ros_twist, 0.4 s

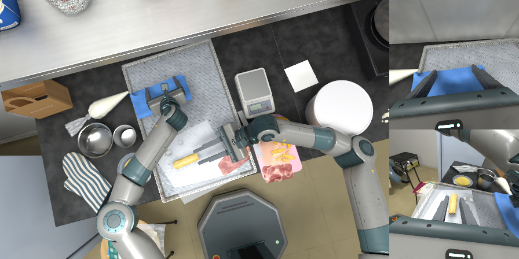R 578 145 105, -13 86 -50, 99 15 0, 33. L 895 223 38, 69 11 -72, 15 -99 0, 110. Camera 588 154 965, 10 -2 -99, -25 -97 -1

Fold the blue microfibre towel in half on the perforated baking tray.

right_twist: {linear: {x: 0.000, y: -0.001, z: 0.000}, angular: {x: 0.00, y: 0.00, z: 0.00}}
right_gripper: {position: 0.033}
left_twist: {linear: {x: 0.007, y: -0.002, z: -0.022}, angular: {x: 0.00, y: 0.00, z: 0.00}}
left_gripper: {position: 0.110}
